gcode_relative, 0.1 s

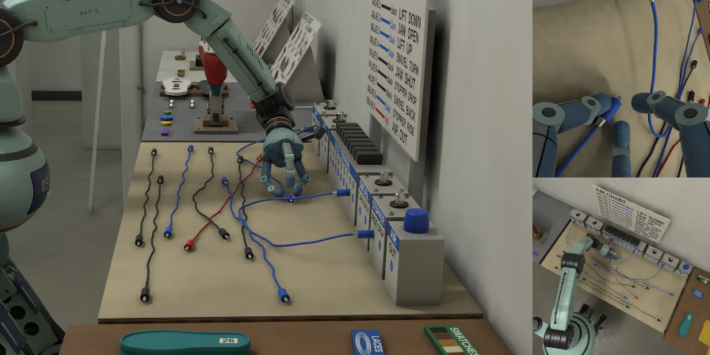R 572 19 808, 8 -82 -56, -84 -36 41, 24, tips 0 -20 147, 17 10 147, -17 10 146. Base. Camera 401 -1763 1344, 7 96 -28, 100 -6 2

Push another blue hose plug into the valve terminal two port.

G91 G1 X-0.1 Y-0.1 Z-2.2 A0.0 B0.0 C0.0 S23.5
